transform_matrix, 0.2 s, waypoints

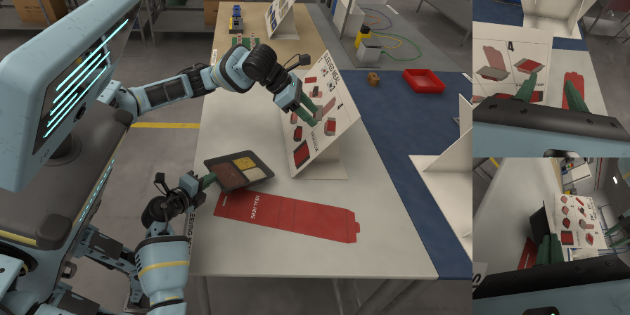R 383 193 941, 51 83 -23, 19 15 97, 3. L 659 298 1117, 76 -11 -64, -14 -99 0, 55. Base. Camera 499 -370 1593, -5 71 -70, 100 9 1
right matrix: -0.839 0.191 0.510 0.383 0.538 0.149 0.829 0.193 0.082 0.970 -0.228 0.941; gripper: 0.003
left matrix: 0.636 -0.144 0.758 0.659 -0.091 -0.990 -0.112 0.298 0.766 0.003 -0.642 1.117; gripper: 0.055
base: 0.000 0.000 0.000

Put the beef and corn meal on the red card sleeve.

right matrix: -0.950 0.147 0.277 0.407 0.302 0.193 0.934 0.155 0.084 0.970 -0.227 0.941; gripper: 0.000
left matrix: 0.636 -0.144 0.758 0.658 -0.091 -0.990 -0.112 0.298 0.766 0.003 -0.643 1.117
base: 0.000 -0.001 0.000
